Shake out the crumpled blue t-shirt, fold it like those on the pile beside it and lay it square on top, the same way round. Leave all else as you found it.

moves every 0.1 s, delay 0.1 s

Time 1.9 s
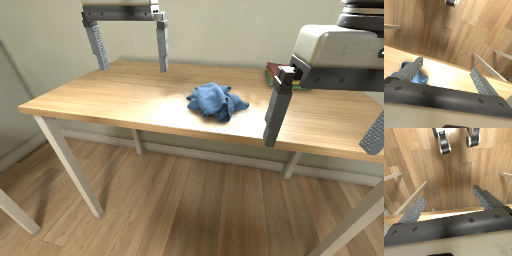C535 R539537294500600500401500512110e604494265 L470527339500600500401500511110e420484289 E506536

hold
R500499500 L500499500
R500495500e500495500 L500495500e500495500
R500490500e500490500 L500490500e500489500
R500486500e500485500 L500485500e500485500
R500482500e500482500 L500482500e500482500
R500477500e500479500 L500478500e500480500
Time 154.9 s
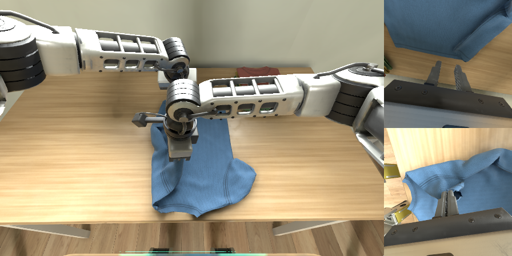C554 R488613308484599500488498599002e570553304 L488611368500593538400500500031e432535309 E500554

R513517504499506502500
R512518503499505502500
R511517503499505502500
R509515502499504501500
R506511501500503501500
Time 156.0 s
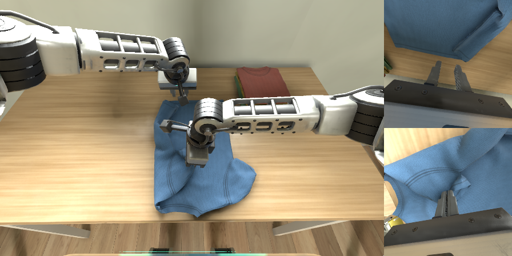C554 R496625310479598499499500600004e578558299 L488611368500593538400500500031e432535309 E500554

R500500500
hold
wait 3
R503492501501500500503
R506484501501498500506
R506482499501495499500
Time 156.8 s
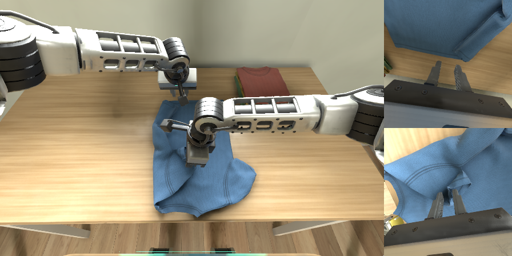C554 R497623310479598500499500600028e579557299 L488611368500593538400500500031e432535309 E500554

R502483496502492499503
R495487487503489499500
R488491477503486498500
R485495472503484498500
R484498471503484498500
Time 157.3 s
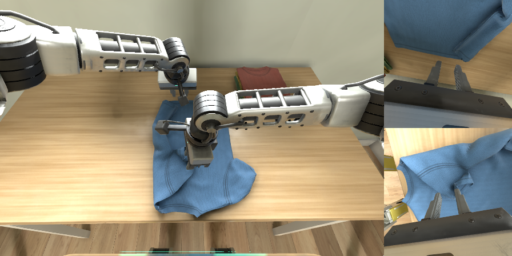C554 R494615303482598501479495598031e575554302 L488611368500593538400500500031e432535309 E500554

R485502471502484497500
R486504474502484497503
R489505480502487498500
R493505486501491499500
R497503492
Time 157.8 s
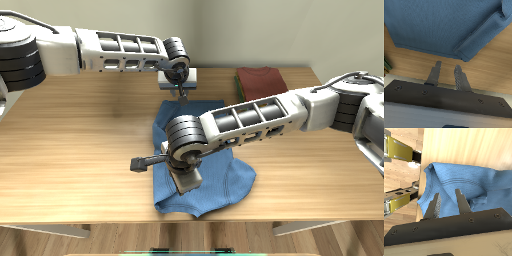C554 R488617290486599501454493589034e566555304 L488611368500593538400500500031e432535309 E500554

R499501497500499500500
hold
hold
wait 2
R499501500500500499500 L497503500499503501500
R497501500500499499500 L494506499499506502500
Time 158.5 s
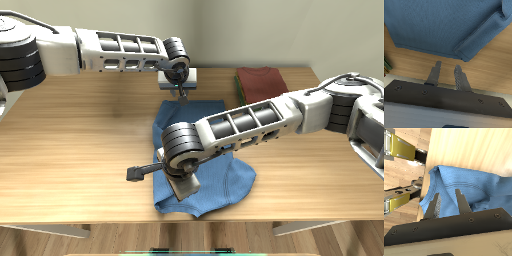C554 R487618288486599500451493587034e564555304 L488611368500593538400500501031e431535309 E500554

R496502499500498498500 L491509499498510503500
R496504498500497498497 L490511499497513504500
R496506498501497498500 L490514499497513505500
R497507499501497497500 L492515499497513505500
R498508500500497497500 L495516498497514505500
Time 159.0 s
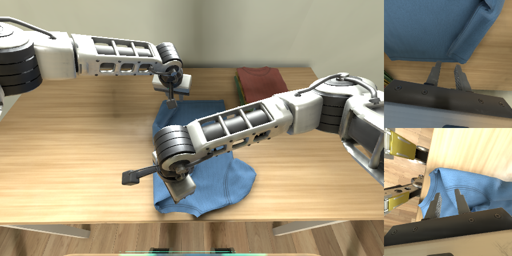C554 R485619287489599500447494585031e560556304 L483616367501594534402494519031e430537308 E500554

R499510500500497498500 L496516498497513505500
R499513499500498499500 L498517499498509503500
R499514499500499499500 L499518500499505502500
R500514500 L500515500
R500512500 L500511500
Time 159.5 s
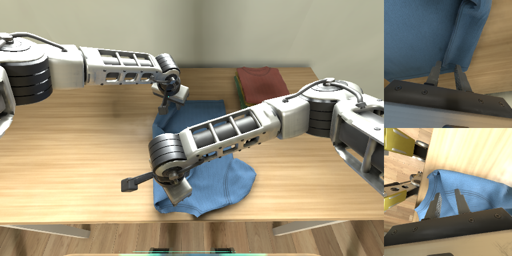C554 R484626287493600500443496582031e557559303 L482626367500596529409488539031e433543308 E500554

L500506500500500500500
R500501500
hold
hold
R500500500500500500493 L500500500500500500492
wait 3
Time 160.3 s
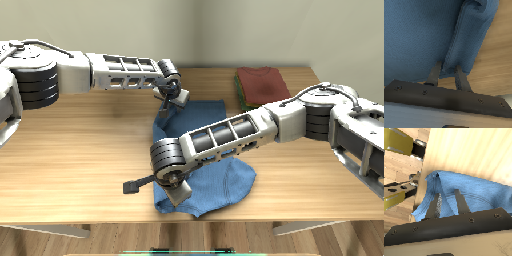C554 R484629287493600500443496582031e557559303 L482628367500596529409488539031e433544308 E500554

hold
hold
hold
hold
R500500500500500500491 L500500500500500500490
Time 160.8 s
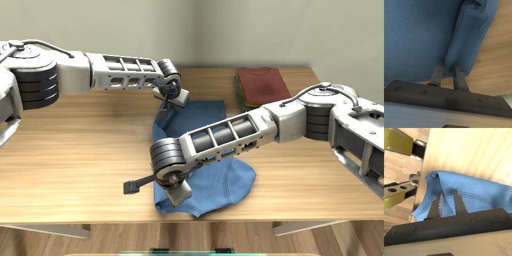C554 R484629287493600500443496582024e557559303 L482628367500596529409488539023e433544308 E500554

L500500500500500500490
hold
hold
R500500500500500500492 L500500500500500500495
hold
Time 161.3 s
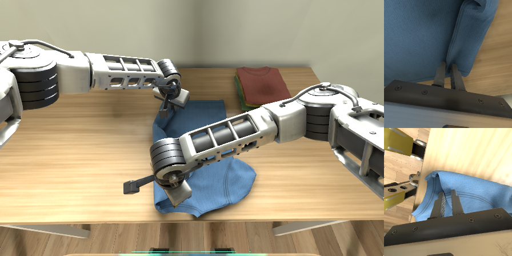C554 R484629287493600500443496582005e557559303 L482628367500596529409488539006e433544308 E500554

R500500500500500500504
hold
R500500500500500500495 L500500500500500500495
hold
hold
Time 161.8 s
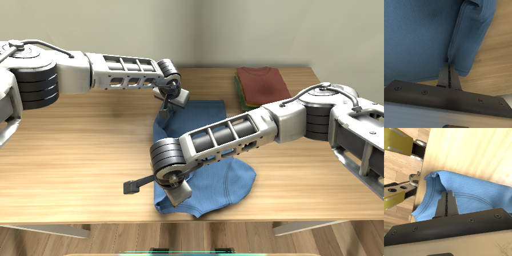C554 R484629287493600500443496582002e557559303 L482628367500596529409488539002e433544308 E500554

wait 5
R499495499 L500495501
R498490498500499500500 L500489503
R497488497 L500487504
R496488498 L500488503
R498493499 L500493502
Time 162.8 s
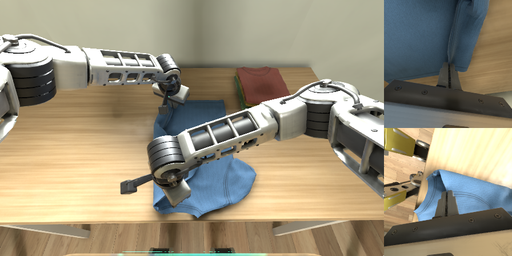C554 R483624286493600500442496582002e556557304 L482624368500596529409488539002e432541308 E500554

R500498499
R500500500500500501500
hold
hold
R497498499500502500500 L499499502500498499500
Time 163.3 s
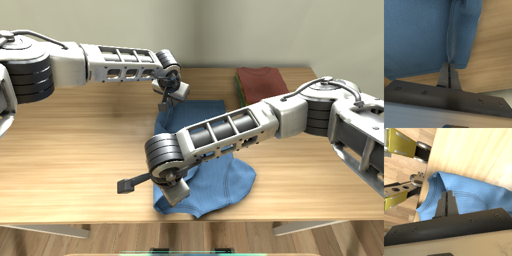C554 R483623286493600500442496582002e556557304 L482623368500596529409488539002e432541308 E500554

R494496498500504500500 L498497505501495498500
R491494497499506500500 L496496509501492497500
R489494497499508500500 L495496511502490497500
R488495497499508499500 L496497511502489497500
R488497496500509499500 L497498512502489496500
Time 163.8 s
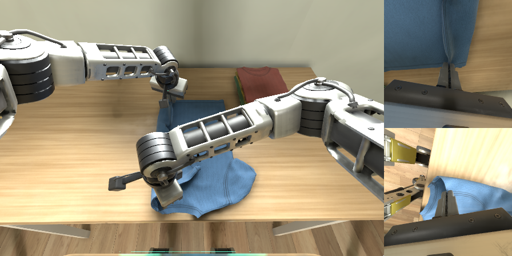C554 R479621285493600500451497587002e551558304 L480621372500595531404492526002e433541308 E500554

R486499495500510500500 L497499513502488496500
R486502495499512501500 L497500513502488496500
R488504496499512501500 L498501511503488496500
R491505497499511500500 L499502508503489496500
R497506498499507501500 L502504505502494497500
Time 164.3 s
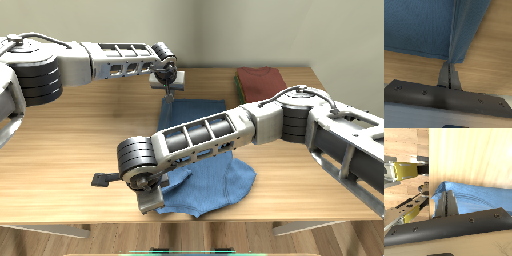C554 R472621283493600500470498595002e545561301 L479621378500594535400499504002e435543308 E500554

R502507499500502502500 L504506502501498499500
R507508499500500502500 L508509500501500500500
R510508500 L510511500502500500500
R511507500500500501500 L510510500
R510506500500500501500 L508508500
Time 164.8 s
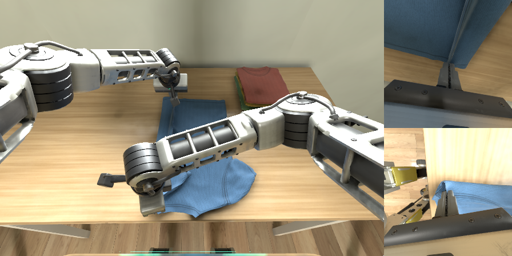C554 R474625282491600500474498597002e548563301 L482625379501593537400500500002e439546308 E500554

hold
R502501500
L500500500
hold
hold
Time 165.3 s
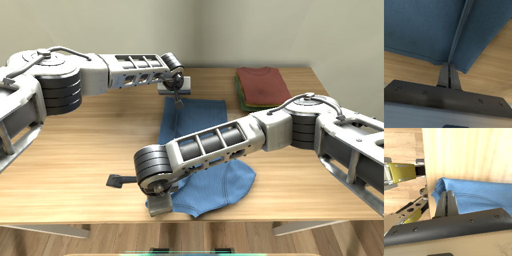C554 R476627282490599500474498597002e551563301 L484627379500593538400500500002e441547308 E500554

R500500500500500500515 L500500500500500500515
hold
hold
hold
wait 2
R500490500500499500504 L501490498500500500504
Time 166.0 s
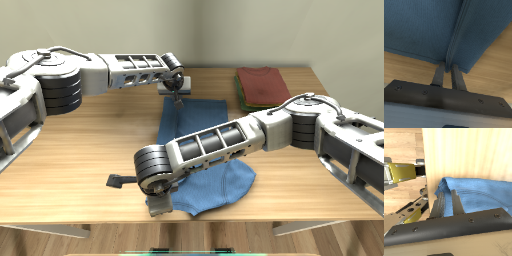C554 R476627282490599500474498597017e551563301 L484627379500593538400500500017e441547308 E500554

R501480501500497501508 L501480496500500500508
R504477503501494500500 L500476494499500500500
R507478504502491500500 L500477491
R511483506503488500500 L500481489498500500500
R514488507503487499503 L498486488497500499503
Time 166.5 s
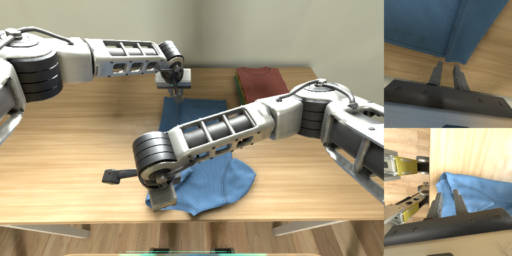C554 R479616284489599501463495593025e553558304 L484616376501593537400500500025e436540309 E500554

R518490508503486499500 L497489487497500498500
R522491510503486499500 L495490486497500498500
R527493511503486499500 L494491485497501499500
R530494512503486499503 L492492484497501499503
R533495514503486499500 L490493483497500499500
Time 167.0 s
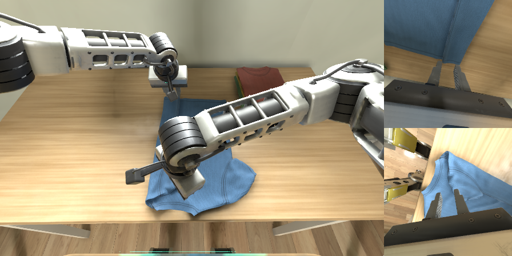C554 R493611290490599504438490578031e567549306 L481610367503595531400503501031e425535308 E500554

R537496516503486499500 L489495482497500498500
R542498517503487500500 L488497481497501498500
R543498517503487500500e546482485 L487498480497501499500
R537499514503489499500e536483486 L488499483
R527499511502492499503 L490499488498500499503
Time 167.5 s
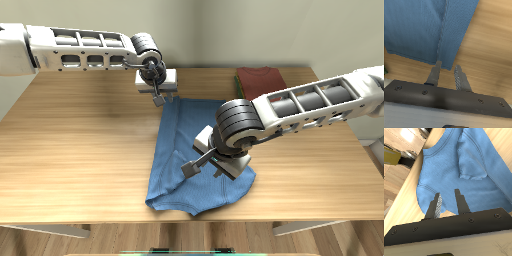C554 R514609299489599508421486560031e590540300 L474608357506596527400506502031e414532304 E500554

R514500506 L494500494
R504500502
hold
R500500500
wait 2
R508500508501497499500 L500500493499500500500
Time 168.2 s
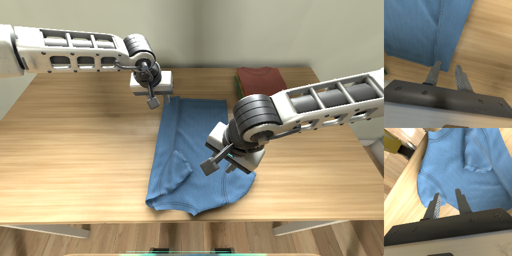C554 R518609300489599508419487557034e594539298 L473608355507596526400507502034e412532303 E500554

R516500517502493497500 L501500485498500499500
R524500526503490496500 L502500477497500499500
R529500533504487496500 L504500472495501498500
R530500535505486495500 L505500470495501498500e494497497
R527500535505486495500 L507500470495500498503e496497498
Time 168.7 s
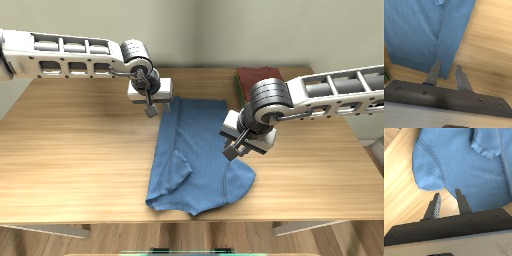C554 R531610315494599513408490539034e602534293 L475608342509598519400509502034e408531302 E500554

R522500534504486495500 L508500471495500498500
R518500533504486494500 L509501471495501498503
R514499533505485494500 L510500472495501498500
R509500533505486495500 L511500473495500498500
R503500532504490497500 L515501473496500499500
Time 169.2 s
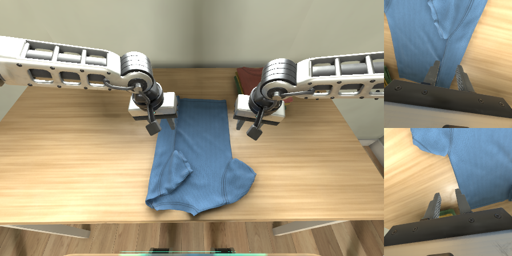C554 R540610333499598520401497512034e602531293 L480608327513599510401513501038e407532301 E500554

R499501532503494498500 L519501473496500500500
R496502532503497499500 L526502474497500500500
R493503531503498499500 L533503474497500500497
R492504531503498499500 L539503474
R491505530503498500500 L542503475498500500496
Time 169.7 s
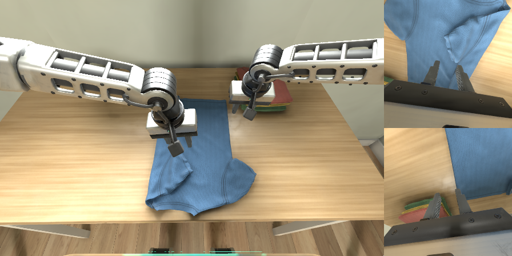C554 R538611349500597524400499505034e596532298 L493609313513599505401513501035e415534305 E500554

R491506528503498500500 L545504477497500499500e542508510
R491506527503498499500 L546505479497500499500e545506508
R491506524502498499500e481503509 L545506483498500500500e546508504
R492507521502498500500 L543506486498500501500
R494508519 L541507489499500503500
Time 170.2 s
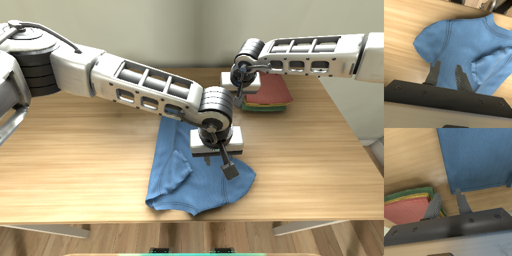C554 R533615365500596529400500500034e583536304 L520612301513599500401513500034e444540309 E500554

R495510516 L540509492500500506500
R495512515 L540512494500500507500
R496513513 L539513495500501506500
R497511509 L531511497500501504500
R498508505 L522508498500500503500
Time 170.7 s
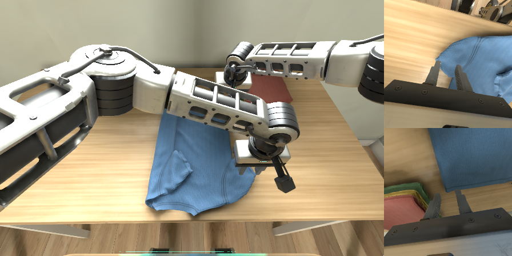C554 R531621372500596529400500500034e575541306 L541618298501600499400501501034e471544303 E500554

R498504503 L512504500
hold
hold
hold
R501500500 L500500500
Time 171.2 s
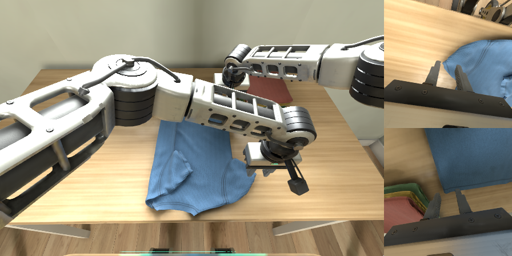C554 R530622373500596529400500500034e573542306 L544620298500600500400500500034e475545301 E500554

hold
R501500500
hold
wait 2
R500502500 L500504501
R501505500 L500508501
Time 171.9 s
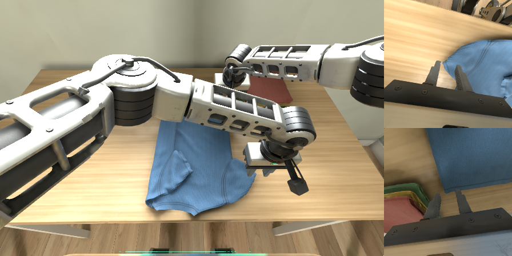C554 R530622373500596530400500500034e574542306 L544620298500600500400500500034e475545301 E500554

R501508501 L501511501500500501500
R501510501 L501513502
R501511501 L500515502
R501510501 L500514503
R500508500 L501511502
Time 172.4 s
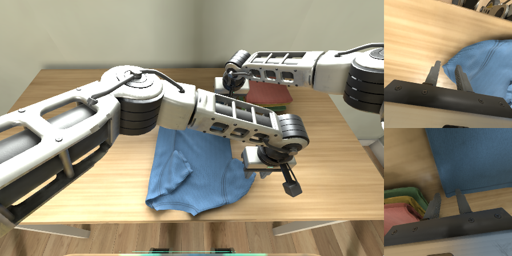C554 R531627374500596529400500500034e572544306 L544627299499600500400499500034e476548299 E500554

R501506501 L500509501
hold
L500501500
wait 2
R500500500
R500501500 L500501500
hold
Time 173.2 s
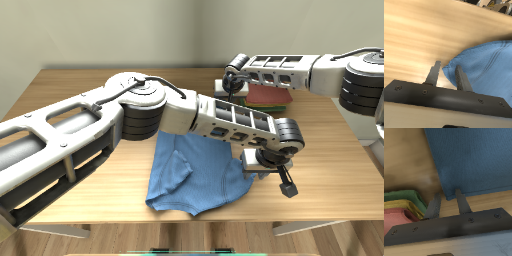C554 R531629374500596529400500500034e571546306 L544630299499600500400499500034e477550298 E500554

R500501500 L500501500
R500501500 L500501500
R500502500
R499501501500500500492 L500501500501500500492
L499501500
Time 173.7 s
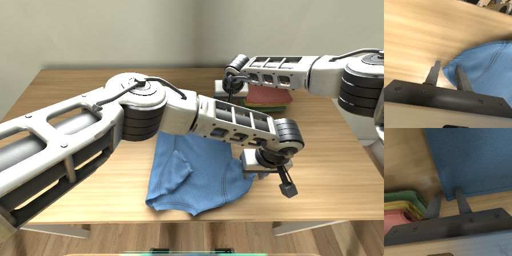C554 R531630374500596530400500500034e571546306 L544630299499600500400499500034e477551298 E500554

R498501500500500500492 L499501500500500500493
L498501500
R498501500500500500493 L498501500500500500493
R498502500 L498502501
R498502500500500500495 L498502501500500499495
